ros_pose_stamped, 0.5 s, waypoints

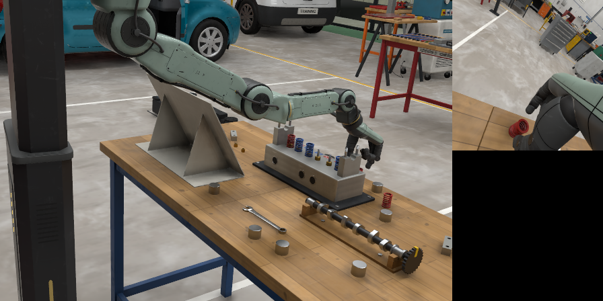R 898 102 914, 0 0 -100, 100 -8 0, 28, tips 20 23 149, 20 89 150, 8 52 89, -13 49 79. Base. Camera -232 -1195 1549, 41 84 -35, 91 -42 7
pose: {position: {x: 0.8977, y: 0.1017, z: 0.9145}, orientation: {x: -0.735, y: -0.678, z: 0.001, w: 0.001}}
gripper: {position: 0.0281}
thumb: {thumb_x: 0.0197, thumb_y: 0.0233, thumb_z: 0.1486}
index: {index_x: 0.0196, index_y: 0.0890, index_z: 0.1495}
middle: {middle_x: 0.0075, middle_y: 0.0519, middle_z: 0.0892}
ring: {ring_x: -0.0133, ring_y: 0.0485, ring_z: 0.0792}
base: {forward: 0.0000, left: 0.0000, turn_left: 0.000}

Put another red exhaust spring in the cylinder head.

pose: {position: {x: 0.8980, y: 0.1015, z: 0.8984}, orientation: {x: -0.735, y: -0.678, z: -0.001, w: -0.001}}
thumb: {thumb_x: 0.0196, thumb_y: 0.0226, thumb_z: 0.1486}
index: {index_x: 0.0191, index_y: 0.0880, index_z: 0.1496}
middle: {middle_x: 0.0074, middle_y: 0.0520, middle_z: 0.0893}
ring: {ring_x: -0.0133, ring_y: 0.0485, ring_z: 0.0793}
base: {forward: 0.0002, left: 0.0000, turn_left: 0.000}
